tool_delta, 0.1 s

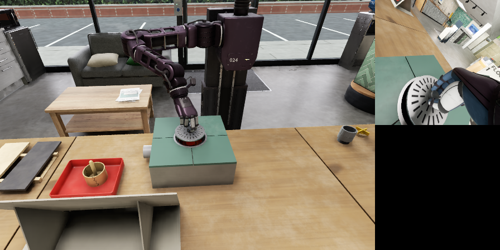R 5 427 595, 0 100 0, 48 -1 -88, 14, tips 13 24 104, 20 51 105, 4 51 106, -8 36 47, -18 35 43. Base. Camera 567, -1 57 82, 100 1 0

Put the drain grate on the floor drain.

R501500506499499499486t500521492i498488496m500490494r500499501l500500500 B500500500
